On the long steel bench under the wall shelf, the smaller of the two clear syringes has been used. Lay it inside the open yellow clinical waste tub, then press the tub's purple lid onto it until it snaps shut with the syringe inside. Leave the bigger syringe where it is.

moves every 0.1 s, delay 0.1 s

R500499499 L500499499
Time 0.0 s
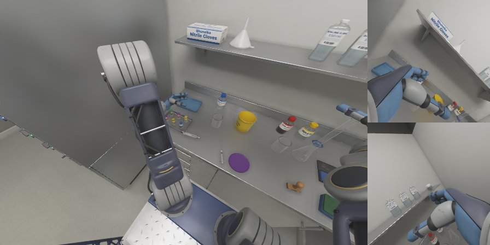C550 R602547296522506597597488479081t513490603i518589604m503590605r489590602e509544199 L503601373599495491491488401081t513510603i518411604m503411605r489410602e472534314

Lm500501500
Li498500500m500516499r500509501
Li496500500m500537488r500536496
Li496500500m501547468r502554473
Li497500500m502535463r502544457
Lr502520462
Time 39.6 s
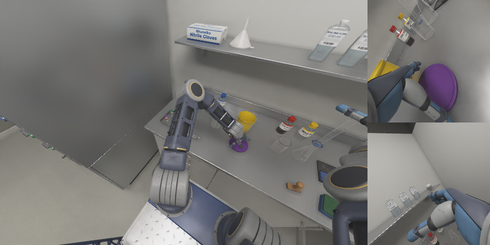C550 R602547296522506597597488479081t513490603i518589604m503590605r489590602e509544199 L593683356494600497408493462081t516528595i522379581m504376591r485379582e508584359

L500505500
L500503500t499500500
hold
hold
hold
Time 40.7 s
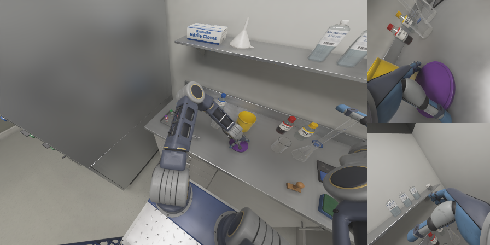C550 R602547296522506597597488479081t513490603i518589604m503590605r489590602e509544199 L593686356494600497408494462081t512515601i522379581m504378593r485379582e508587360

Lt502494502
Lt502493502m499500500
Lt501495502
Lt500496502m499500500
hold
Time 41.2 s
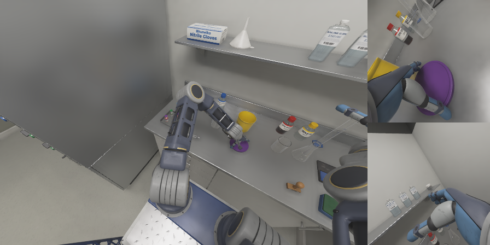C550 R602547296522506597597488479081t513490603i518589604m503590605r489590602e509544199 L593686356494600497408493462081t515512603i522379581m503377591r485379582e508586360

Lt502497501
Lt505498501
hold
hold
hold
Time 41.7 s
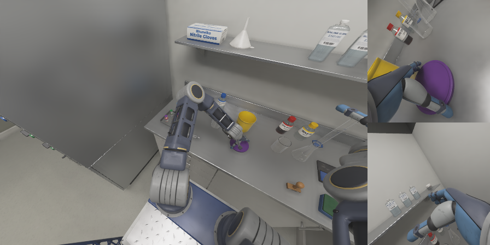C550 R602547296522506597597488479081t513490603i518589604m503590605r489590602e509544199 L593686356494600497408493462081t518511603i522379581m503376591r485379582e508586360

hold
Lt498499500m501502501
Lt497498500m501503503
Lt498498501
Lt502499500
Lt503502500
Lt501501500
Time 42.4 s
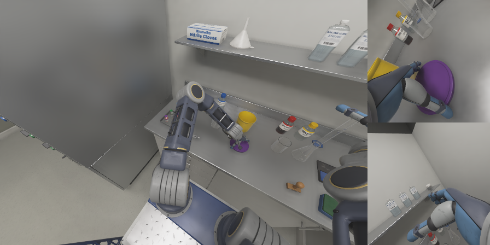C550 R602547296522506597597488479081t513490603i518589604m503590605r489590602e509544199 L593686356494600497408494462081t519513602i522379581m503377592r485379582e508586360

Lt499501500
hold
Lt497500500
Lt496500500
Lt496500500
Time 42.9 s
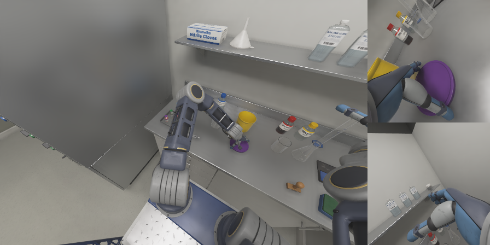C550 R602547296522506597597488479081t513490603i518589604m503590605r489590602e509544199 L593686356494600497408494462081t516514602i522379581m503378593r485379582e508587360

Lt496500500
Lt496500500
hold
Lt496500500
Lt496499500
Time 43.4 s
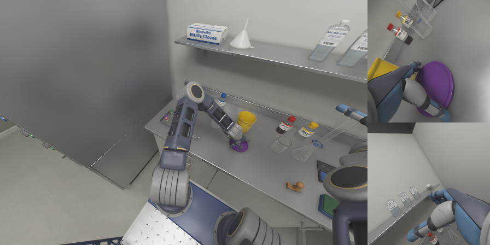C550 R602547296522506597597488479081t513490603i518589604m503590605r489590602e509544199 L593686356494600497408494462081t511515601i522379581m504378593r485379582e508587360

Lt496499500
Lt504504498m500499499
Lt504508497m500498498
Lt502507497m500498498
Lt500505497
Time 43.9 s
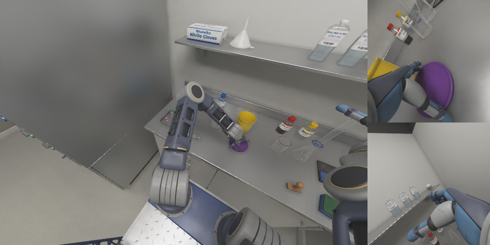C550 R602547296522506597597488479081t513490603i518589604m503590605r489590602e509544199 L593686356494600497408494462081t512520599i522379581m504377592r485379582e508587360

Lt503503498
Lt502503498m500499499
Lt501503498
Lt501503498m500499499
hold
Lt501502499
Lt501502499
hold
Lt501500500
Lt500500501
L500499499501500500500
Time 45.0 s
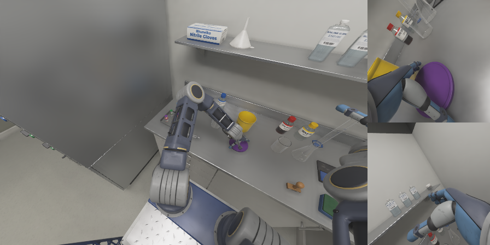C550 R602547296522506597597488479081t513490603i518589604m503590605r489590602e509544199 L593686356494600497408494462081t516527595i522379581m504375590r485379582e508587360

L500500498t499501499
L500500498501500501500t499503498e500504501
Le500503501
L499499500500500500500t500502499
hold
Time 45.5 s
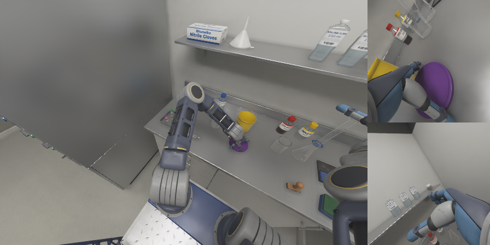C550 R602547296522506597597488479081t513490603i518589604m503590605r489590602e509544199 L593686356493600498408493462081t515525597i522379581m504375590r485379582e508587360

L499500499t498497502m500502501
Lt497491504m500502502
Lt497492504m500503502
Lt499491503m500503503
Lt500493503m500502502
